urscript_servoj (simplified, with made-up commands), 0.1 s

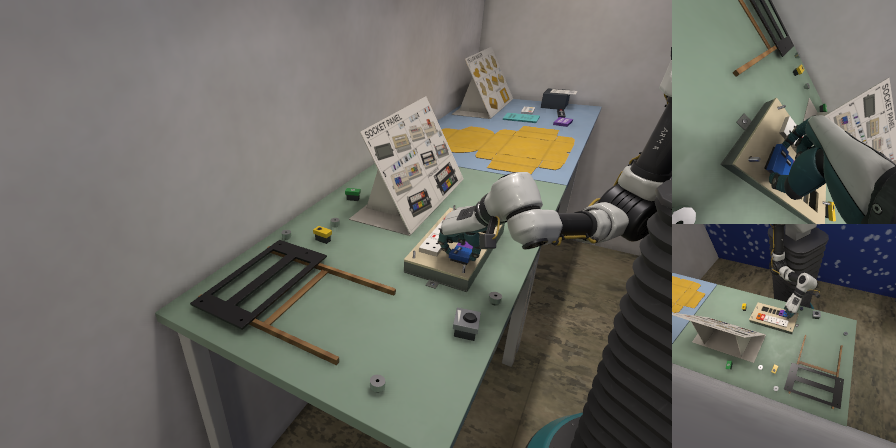R joints -1 8 108 -34 -99 44, 334 -384 59, -30 -18 -94, 53 -85 0, 24, tips 15 19 124, 15 73 125, 6 45 63, -10 43 56, -22 42 51. Torso joints 372. Base. Camera 912 252 599, -35 -80 -48, -91 42 -4
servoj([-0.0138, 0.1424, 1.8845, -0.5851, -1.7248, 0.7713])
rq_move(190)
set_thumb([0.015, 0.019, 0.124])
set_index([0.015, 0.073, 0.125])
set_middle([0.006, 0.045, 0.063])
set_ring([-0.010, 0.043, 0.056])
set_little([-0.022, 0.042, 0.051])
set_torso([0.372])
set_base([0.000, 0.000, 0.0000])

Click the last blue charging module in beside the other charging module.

servoj([-0.0193, 0.1453, 1.8763, -0.5791, -1.7163, 0.7794])
rq_move(231)
set_thumb([0.018, 0.049, 0.115])
set_index([0.019, 0.043, 0.116])
set_middle([0.007, 0.045, 0.063])
set_ring([-0.011, 0.043, 0.056])
set_base([0.000, 0.000, -0.0003])
